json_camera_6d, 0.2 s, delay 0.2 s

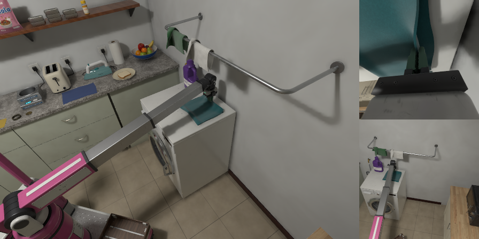R 238 -159 1529, 11 71 69, 86 -42 30, 4. Camera 1860, -9 -72 -68
{"arm": {"position": [0.238, -0.159, 1.529], "rotation": [-0.506, -0.560, 0.656, 0.856, -0.422, 0.300], "gripper": 0.004}}

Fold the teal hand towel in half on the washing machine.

{"arm": {"position": [0.249, -0.143, 1.551], "rotation": [-0.506, -0.561, 0.655, 0.850, -0.452, 0.270], "gripper": 0.006}}
